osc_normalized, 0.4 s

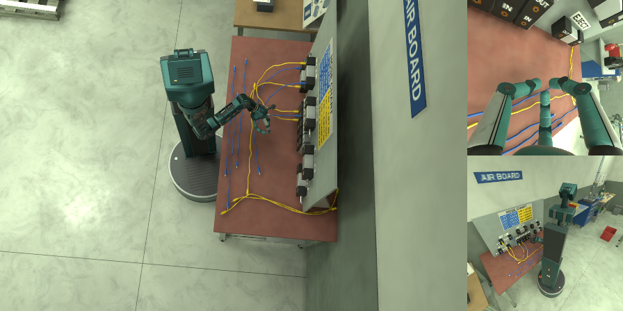R 104 383 157, 74 28 -61, 59 -70 40, 16, tips 0 -16 152, 14 8 152, -14 8 152. Base. Camera 805 -21 2122, -29 9 -95, 22 98 3

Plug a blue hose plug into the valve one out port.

[0.250, -0.147, -0.182, -0.001, 0.016, -0.224, 0.78, 0.000, 0.000, 0.000, 0.000, 0.000, 0.000, 0.000, 0.000, 0.000, 0.000, 0.000, 0.000]
